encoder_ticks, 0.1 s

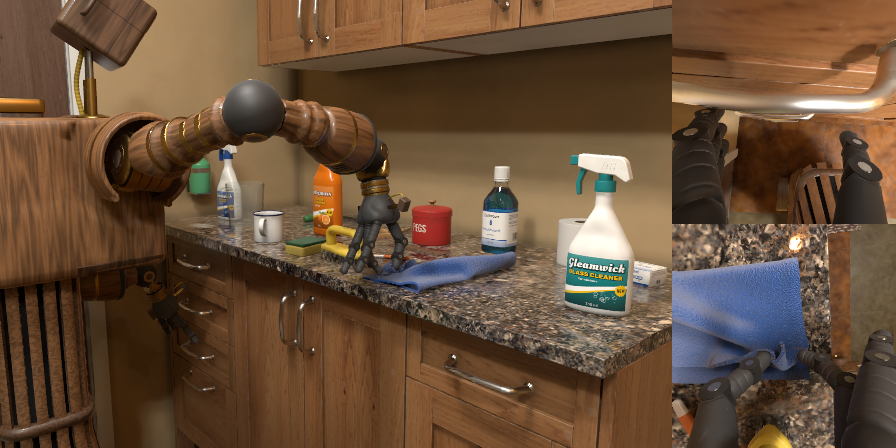R joints -10 107 108 -90 80 22, 444 -563 943, 0 -24 -97, -100 2 0, 30, tips 0 -24 145, 23 96 135, 0 23 146, -23 96 135. L joints -33 0 122 0 -60 90, 352 237 594, 48 0 -88, 0 -100 0, 126, tips 0 76 145, 23 -74 147, 0 -74 147, -23 -74 147. Torso joints 642. Camera -391 -1399 1227, 63 76 -17, 77 -64 0
1931,3264,3276,1020,2956,2297,30,0,-24,145,23,96,135,0,23,146,-23,96,135,1670,2048,3435,2048,1365,3072,126,0,76,145,23,-74,147,0,-74,147,-23,-74,147,642

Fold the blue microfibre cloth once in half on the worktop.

1963,3264,3270,1041,2982,2344,32,0,-26,145,23,99,133,0,24,147,-23,99,133,1669,2048,3435,2048,1366,3072,126,0,76,145,23,-74,147,0,-74,147,-23,-74,147,642
